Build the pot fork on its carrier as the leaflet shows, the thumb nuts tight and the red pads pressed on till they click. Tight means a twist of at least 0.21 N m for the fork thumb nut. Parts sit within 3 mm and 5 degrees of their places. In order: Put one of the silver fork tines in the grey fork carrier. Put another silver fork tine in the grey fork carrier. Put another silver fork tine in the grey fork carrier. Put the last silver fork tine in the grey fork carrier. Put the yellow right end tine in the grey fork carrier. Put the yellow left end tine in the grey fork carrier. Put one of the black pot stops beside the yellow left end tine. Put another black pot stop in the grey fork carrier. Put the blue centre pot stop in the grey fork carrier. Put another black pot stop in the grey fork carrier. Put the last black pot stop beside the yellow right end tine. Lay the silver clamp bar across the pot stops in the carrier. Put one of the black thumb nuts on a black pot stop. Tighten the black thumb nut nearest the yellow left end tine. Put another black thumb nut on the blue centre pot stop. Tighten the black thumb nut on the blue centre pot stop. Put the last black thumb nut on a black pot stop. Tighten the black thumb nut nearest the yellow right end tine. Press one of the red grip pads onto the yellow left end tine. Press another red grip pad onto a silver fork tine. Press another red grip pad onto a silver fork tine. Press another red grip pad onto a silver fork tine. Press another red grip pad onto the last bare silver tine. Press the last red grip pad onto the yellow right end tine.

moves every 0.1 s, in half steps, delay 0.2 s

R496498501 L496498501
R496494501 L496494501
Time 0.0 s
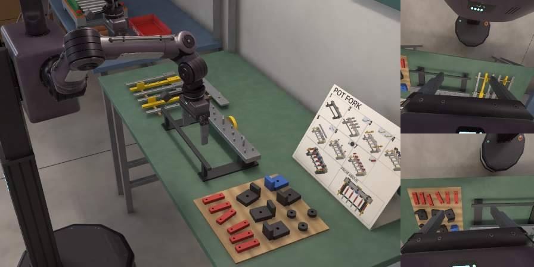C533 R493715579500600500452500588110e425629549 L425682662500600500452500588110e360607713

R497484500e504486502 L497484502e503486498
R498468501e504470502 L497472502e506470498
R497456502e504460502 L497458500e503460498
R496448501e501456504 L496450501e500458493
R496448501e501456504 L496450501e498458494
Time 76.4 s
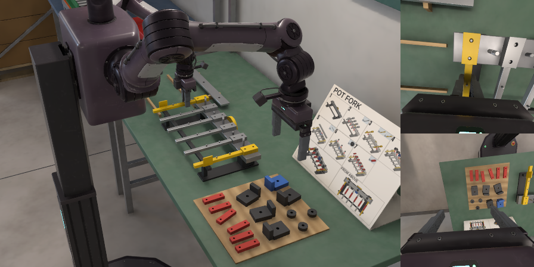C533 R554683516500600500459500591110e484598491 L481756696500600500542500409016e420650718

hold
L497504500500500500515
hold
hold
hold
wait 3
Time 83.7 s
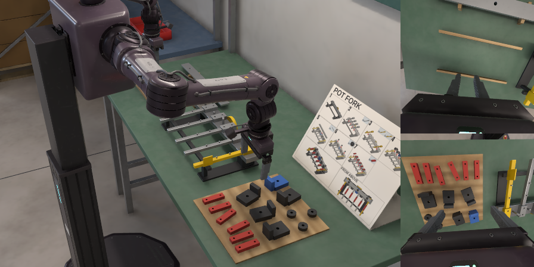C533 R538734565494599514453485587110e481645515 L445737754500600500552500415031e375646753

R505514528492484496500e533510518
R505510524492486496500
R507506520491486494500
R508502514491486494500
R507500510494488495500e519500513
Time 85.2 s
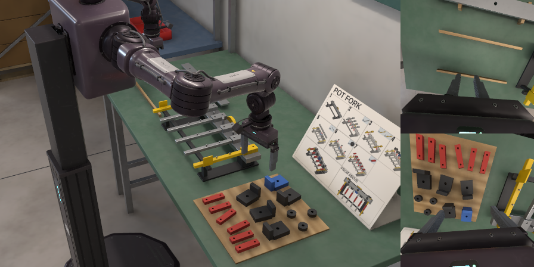C533 R542737574500600500434500575110e493648523 L445737754500600500552500415031e375646753

hold
R496498498
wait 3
R497504500
R497512500499498498460
R498530501497498500460
R498550501500500500460
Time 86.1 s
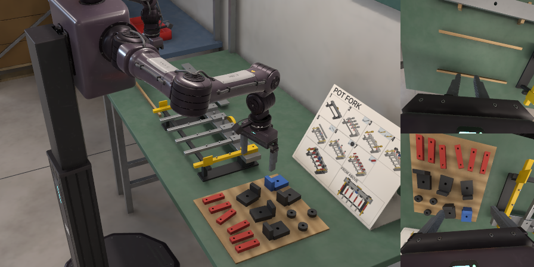C533 R542738574500600500434500575110e493649522 L445737754500600500552500415031e375646753

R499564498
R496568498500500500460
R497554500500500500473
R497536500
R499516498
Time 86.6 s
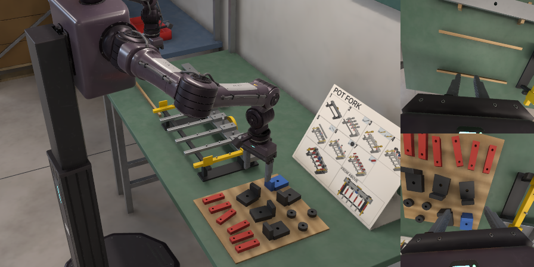C533 R542754574499600499434500575060e497652526 L445737754500600500552500415031e375646753

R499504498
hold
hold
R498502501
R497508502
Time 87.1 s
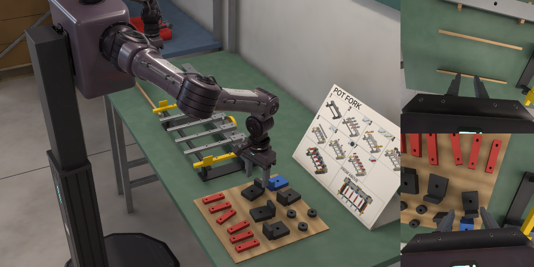C533 R542757574500600500434500575060e498652526 L445737754500600500552500415031e375646753

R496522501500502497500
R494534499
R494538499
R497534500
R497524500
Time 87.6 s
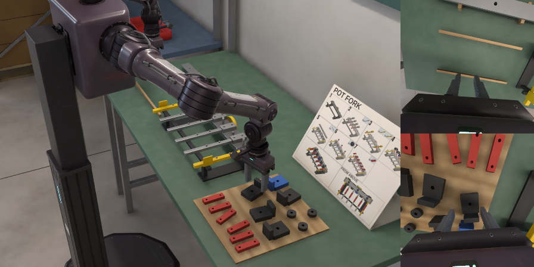C533 R541765574501600500434501575060e499654528 L445737754500600500552500415031e375646753

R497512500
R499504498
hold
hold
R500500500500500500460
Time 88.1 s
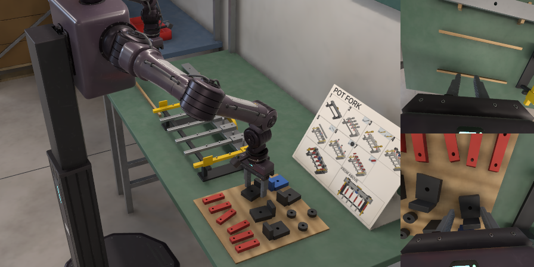C533 R541767574501600500434500575060e500655529 L445737754500600500552500415031e375646753

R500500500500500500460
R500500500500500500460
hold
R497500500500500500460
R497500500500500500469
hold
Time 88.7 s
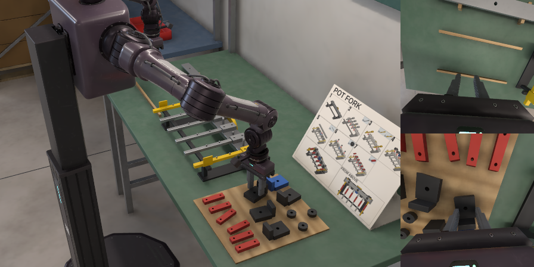C533 R541767574500600500434500575016e500656529 L445737754500600500552500415031e375646753

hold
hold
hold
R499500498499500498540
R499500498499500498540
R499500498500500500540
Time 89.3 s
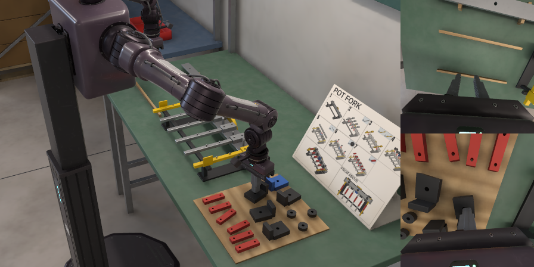C533 R541767574500600500434500575000e500656529 L445737754500600500552500415031e375646753

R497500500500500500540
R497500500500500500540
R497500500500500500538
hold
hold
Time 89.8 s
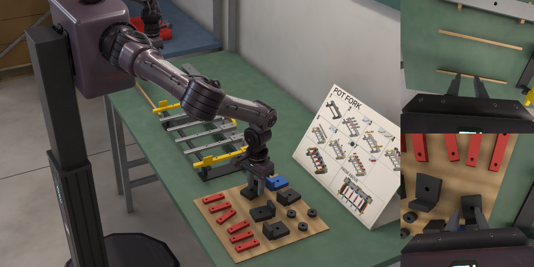C533 R541767574500600500434500575049e500656529 L445737754500600500552500415031e375646753

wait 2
R499496498
R499488498
R500472500
R497454500
R497454500
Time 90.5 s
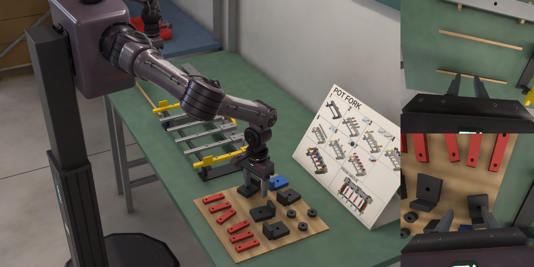C533 R541766574500600500434500575066e499655528 L445737754500600500552500415031e375646753

R497470500
R499486498
R500494500
hold
hold
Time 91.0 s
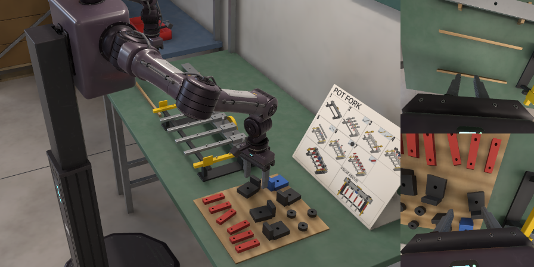C533 R541758574500600500434501575066e497653526 L445737754500600500552500415031e375646753

hold
R497500507
R498500518502500499494
R501498536
R504498546501498502500
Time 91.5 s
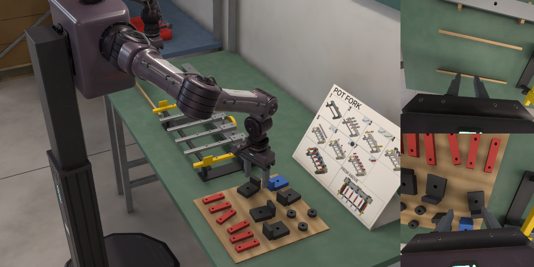C533 R541758576501600500434500575066e498653527 L445737754500600500552500415031e375646753

R505498538
R501498522
R499498508
hold
hold
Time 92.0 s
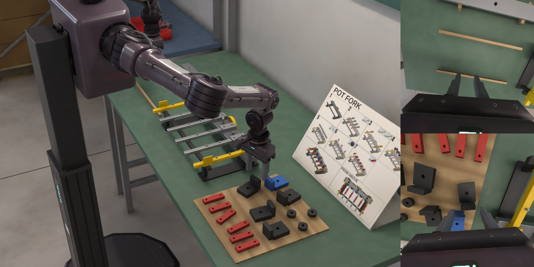C533 R542758584500600500434499575060e502655531 L445737754500600500552500415031e375646753

hold
hold
hold
hold
hold
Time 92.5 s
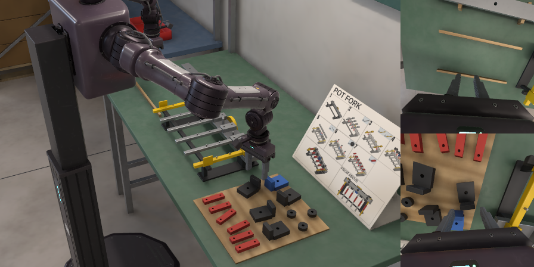C533 R542758584500600501434499575060e502655531 L445737754500600500552500415031e375646753

R497506500
R496516498499498498500e509500509
R496530498
R497540500499498498500
R496536498
R497520500
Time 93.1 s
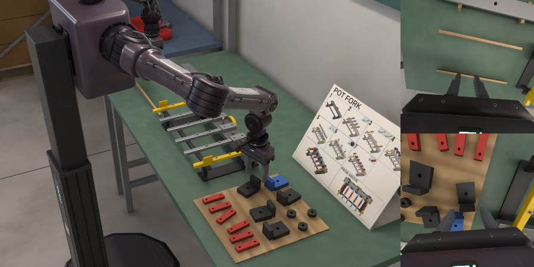C533 R542763584500600500433500574060e504656533 L445737754500600500552500415031e375646753

hold
R497500500
R499498498500500500460
R499498498500500500460
R498498501500500500460
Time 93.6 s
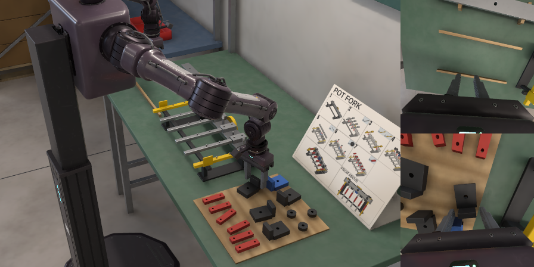C533 R542767584501600499433501574060e504657534 L445737754500600500552500415031e375646753

hold
R499500498500500500460
R499500498500500500460
hold
hold
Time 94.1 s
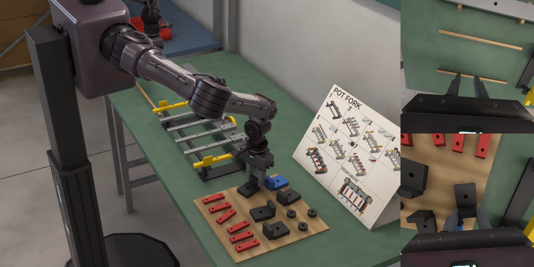C533 R542767584500600499433501574039e505657534 L445737754500600500552500415031e375646753

R497494500
R495484504500496500500
R492460516500488500500
R483434532500476500500
R470414554500456500500
R462406577500440500500
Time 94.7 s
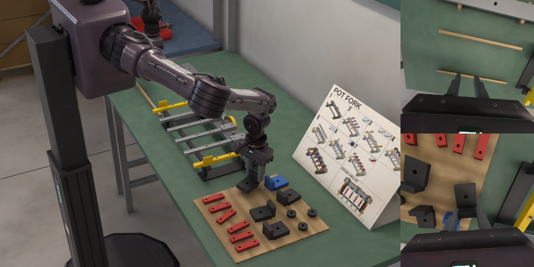C533 R540759588501600500425501567039e504655533 L445737754500600500552500415031e375646753

R457418590500432500500
R453436596500426503500e543486553
R451462600500424503500e554470575
R453482598500424500500e554462585
R453492596500426500500e548464591
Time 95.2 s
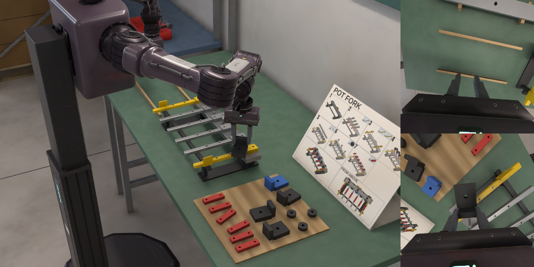C533 R529740612500600500400500507039e513651544 L445737754500600500552500415031e375646753

R452496594500426500500e541470601
R450498595500424500500e534486601
R451498597501426502500e525494603
R453498596503426500500e515498605
R453496596502426499500e507496609
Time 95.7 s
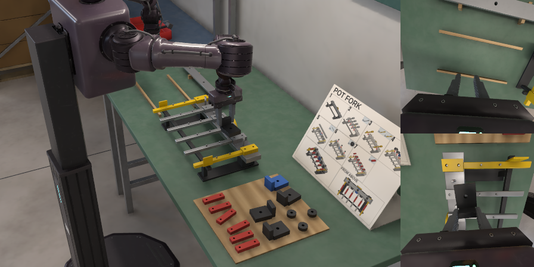C533 R516739639500600500421500439039e523644571 L445737754500600500552500415031e375646753

R453498596502426499500e500494609
R453496596500426500500e489478614
R452498594500426500500e477468618
R454498593502426499500e468476609
R455496592503426500500
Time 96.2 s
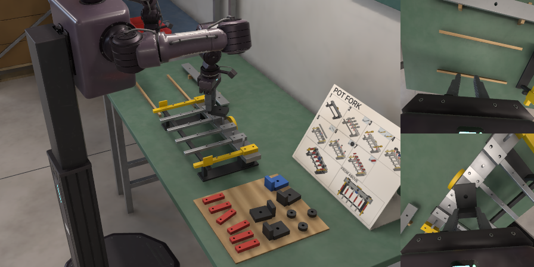C533 R503739667500600499481499402039e521640602 L445737754500600500552500415031e375646753

R456498586503430500500
R466500569502444499500
R475502550500458500500
R486504528500476500500
R494508509502490499500
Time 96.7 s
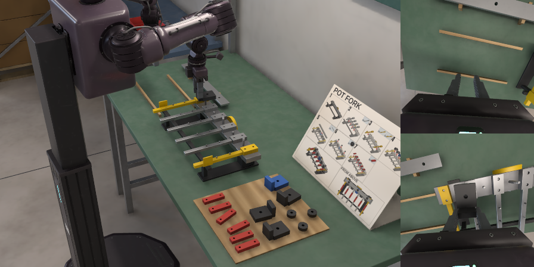C533 R492739689500600500538500408039e511638624 L445737754500600500552500415031e375646753

hold
R499500496
hold
hold
hold
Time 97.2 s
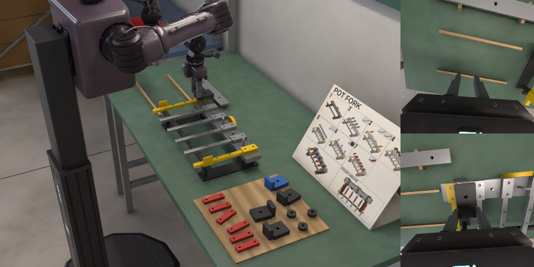C533 R492740690500600500543500410039e510638625 L445737754500600500552500415031e375646753

hold
hold
R501498494
hold
hold
hold
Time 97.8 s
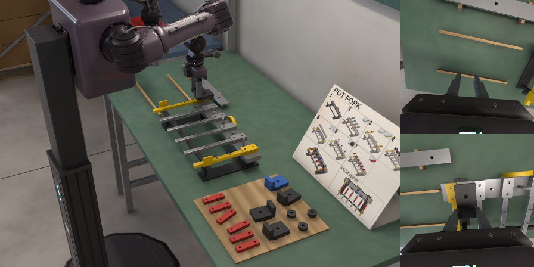C533 R492740690500600500542500409039e510638625 L445737754500600500552500415031e375646753

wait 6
R500498500
R500500500
R500504500500502500500
R500512500
R499520498
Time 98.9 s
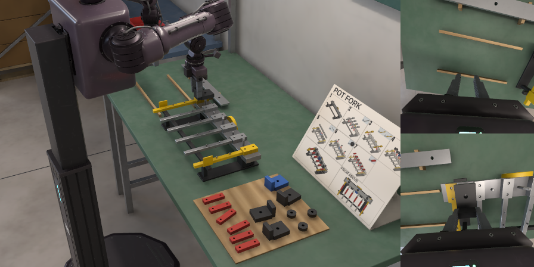C533 R492741690500600500542500409039e510639626 L445737754500600500552500415031e375646753

R499528496
R499532496
R498530497
R498524497
R500514497
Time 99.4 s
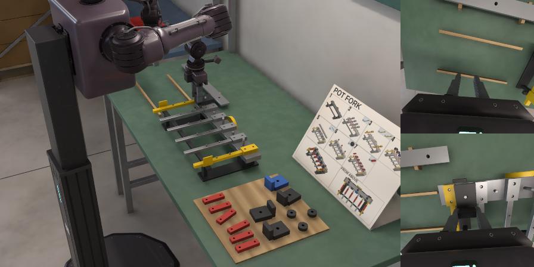C533 R492748691500600500542500409039e509644627 L445737754500600500552500415031e375646753

R500508497
hold
hold
hold
R498502497500500500514
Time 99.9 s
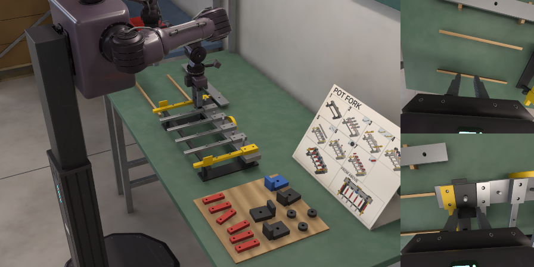C533 R492751691500600500542500409039e509645627 L445737754500600500552500415031e375646753

hold
hold
hold
hold
hold
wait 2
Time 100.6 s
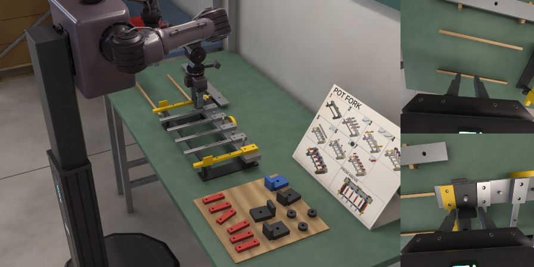C533 R492751691500600500542500409053e509645628 L445737754500600500552500415031e375646753

R500488497
R500478497
R501466494498502501500
R502458489498504501507e504472492
R509466471500516500500
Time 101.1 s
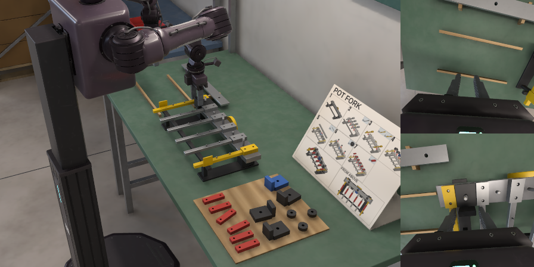C533 R492746690500600500541500409053e509643627 L445737754500600500552500415031e375646753

R516484451500530500500
R529494427501546502500
R539498410501558502500
R542500401500562500500
R541500399498564501500e527504411
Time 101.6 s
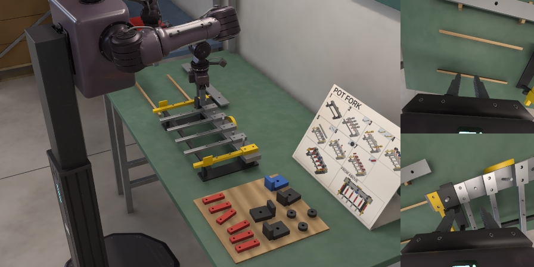C533 R499742676499600501508501400060e518641611 L445737754500600500552500415031e375646753

R539500400498566501500e521504406
R541500399499566498500e515504401
R539500397499566498500e506508399
R542498398498566501500e499502397
R542498398498566501500
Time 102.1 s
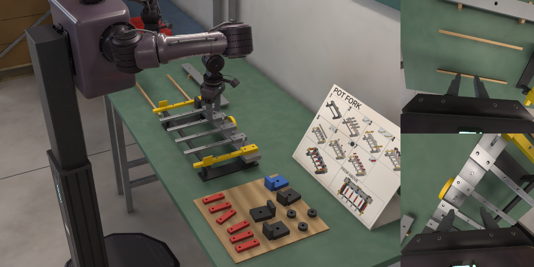C533 R510743648500600500447500415060e523642582 L445737754500600500552500415031e375646753

R542500398500566500500
R541502399500566500500
R541500399500566500500
R541500399498566501500
R541498399498564501500
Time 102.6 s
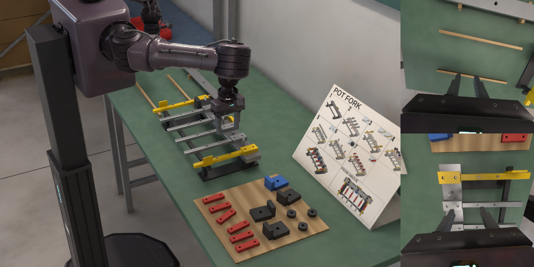C533 R522743621500600501407500464060e517644553 L445737754500600500552500415031e375645753

R542498401499564498500
R542500401499566498500
R541500399498566501500
R542500401500566500500
R542500401499566498500
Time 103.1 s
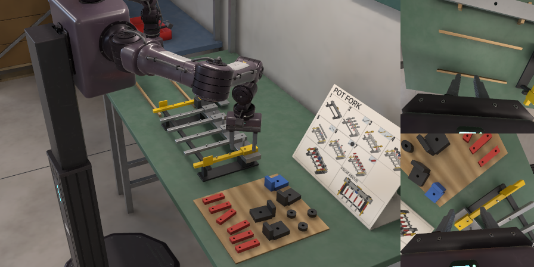C533 R534743593499600500404499526060e504646532 L445737754500600500552500415031e375645753

R542498401499564498500
R540498402500566500500
R539502403498566501500
R538516406497560500500
R533530417499554498500
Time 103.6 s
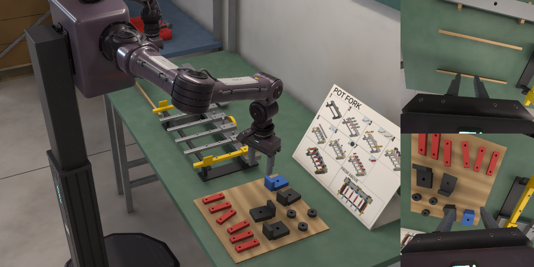C533 R546743566499600500439499579060e493647522 L445737754500600500552500415031e375645753

R523546439500540500500
R515556462500524500500
R507548483499512498500
R499534496
R498516501
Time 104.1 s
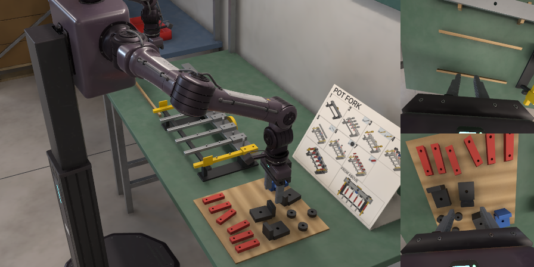C533 R553756551499600500468500595060e495649524 L445737754500600500552500415031e375645753

hold
hold
hold
hold
hold
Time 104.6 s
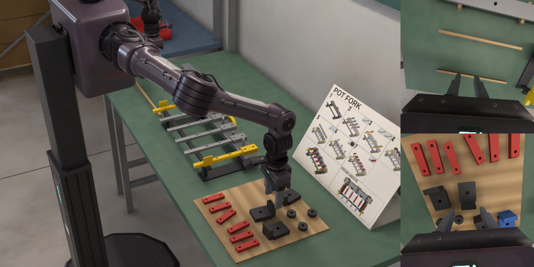C533 R553758551499600500468500595060e496649524 L445737754500600500552500415031e375645753

hold
R495498504
R496498505
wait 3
R496506501
R494514502
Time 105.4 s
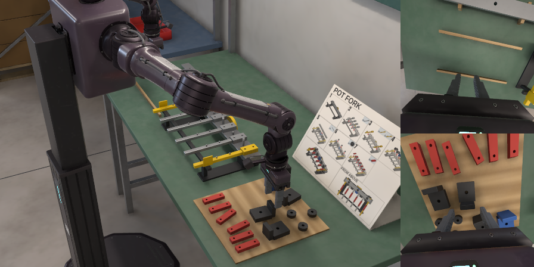C533 R553758552499600500468500595060e496649524 L445737754500600500552500415031e375645753

R493530500
R494542499502500499500
R496534501
R498518501
R497506500
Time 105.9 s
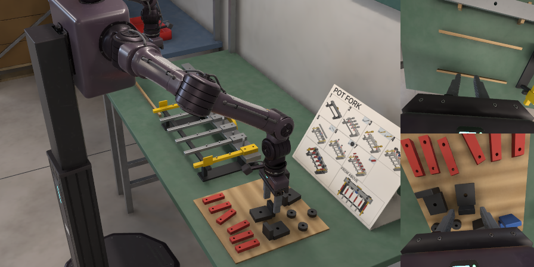C533 R552765552499600500468499595060e498651527 L445737754500600500552500415031e375645753

R497500500
hold
R497498500499500498460
R497498500499500498460
R497498500500500500460
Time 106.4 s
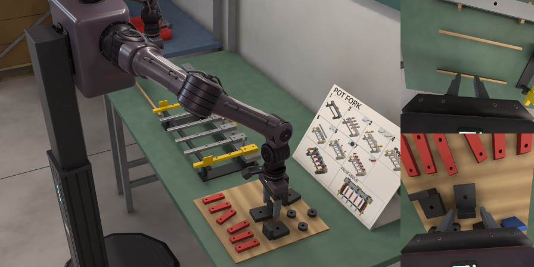C533 R552767552500600500468499595060e498651527 L445737754500600500552500415031e375645753

hold
hold
R500498500500500500460
R498498501500500500490
R498498501500500500490
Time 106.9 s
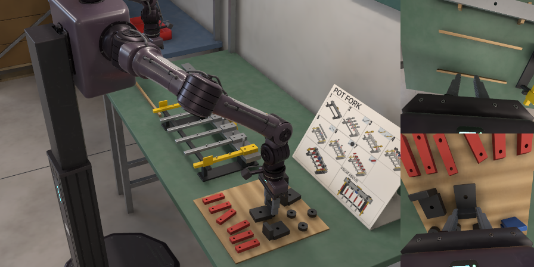C533 R552767552500600500468500595039e498651527 L445737754500600500552500415031e375645753

R497498500500500500490
hold
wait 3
R496492505500496500500
R492484513500490500500
R483460535500474500500
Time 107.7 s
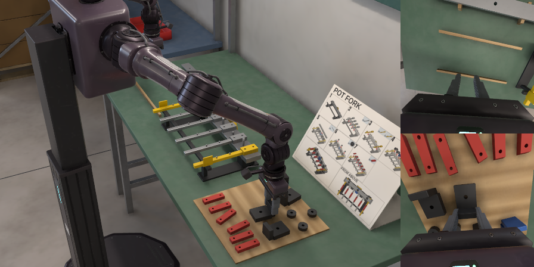C533 R552767552500600500467500594039e498651527 L445737754500600500552500415031e375645753

R472436557500456500500
R464414580500440500500
R459404594500430500500
R457414598500424500500
R457432600498422501500
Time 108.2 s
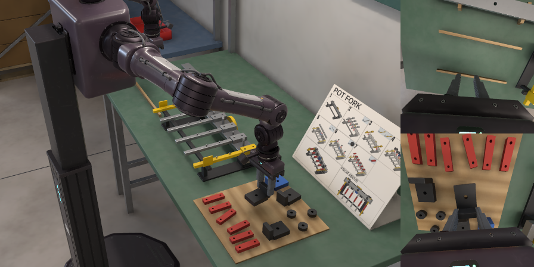C533 R544748569501600500428500570039e495648523 L445737754500600500552500415031e375645753

R457458600498422501500
R457482600500424500500e551492547
R457494600500424500500e554492555
R455496599500424500500e557494562
R454498597501424502500e557500572
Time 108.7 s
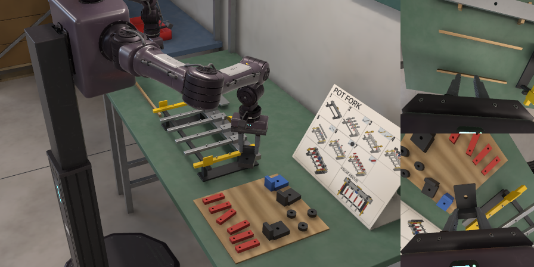C533 R534738595501600500401501510039e505646533 L445737754500600500552500415031e375644753

R457498598501424502500e553496577
R455500599500424500500
R457498600500424500500e547486602
R457498598500424500500e539480605
R459498596500424500500e530482607
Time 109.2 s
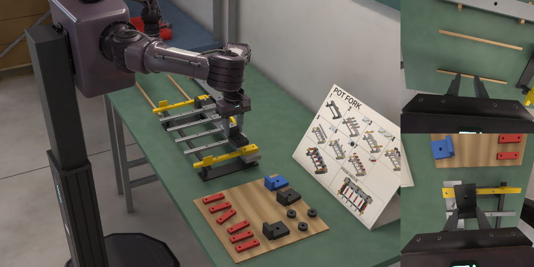C533 R522738622500600500420500440039e519645556 L445737754500600500552500415031e375645753

R457498598500424500500e521492611
R457498598501424502500e513492607
R458500595501424502500e503492606
R458498595502426499500
R460498591502430499500
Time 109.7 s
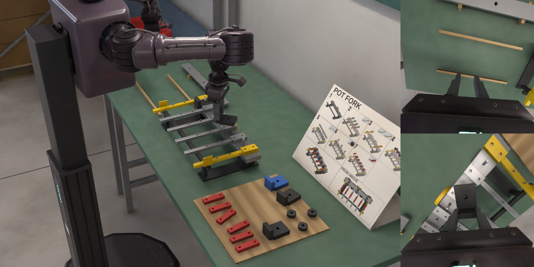C533 R510738650500600499482499402039e523641587 L445737754500600500552500415031e375645753

R464500580501436502500
R475512558500452500500
R483524535502470499500
R492532513503486500500
R497530500
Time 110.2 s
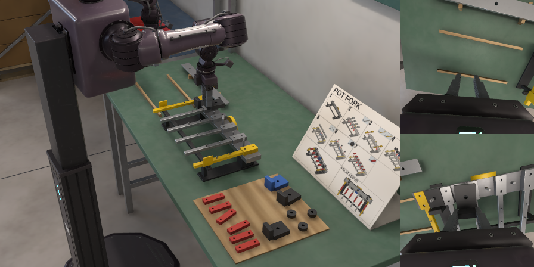C533 R501741672500600499538499408039e519642608 L445737754500600500552500415031e375645753

R500518497
R499506498
hold
hold
hold
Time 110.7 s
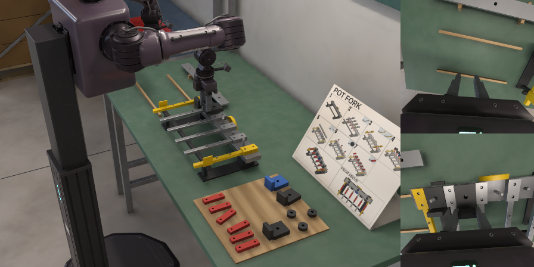C533 R500746673500600500541500409039e519645609 L445737754500600500552500415031e375645753

hold
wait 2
R501498494
R500498493
hold
hold
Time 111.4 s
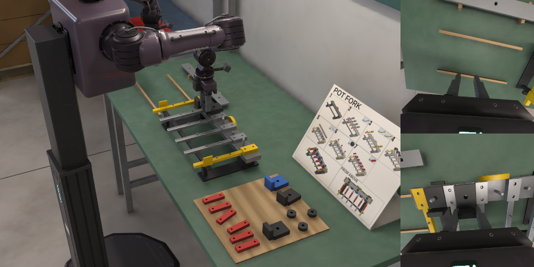C533 R501746673500600500541500409039e519645608 L445737754500600500552500415031e375645753

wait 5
R500500497
R500504497502498499500
R499510498
R499516498
R499522498
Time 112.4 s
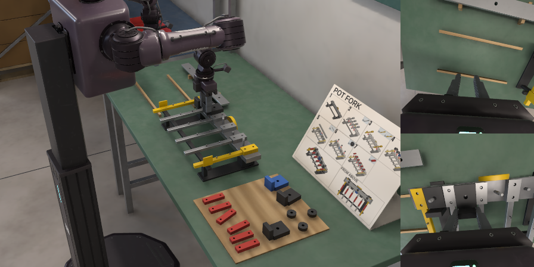C533 R501747673500600500542500409039e519645609 L445737754500600500552500415031e375645753

R500528497
R502512499
R500500497
hold
hold
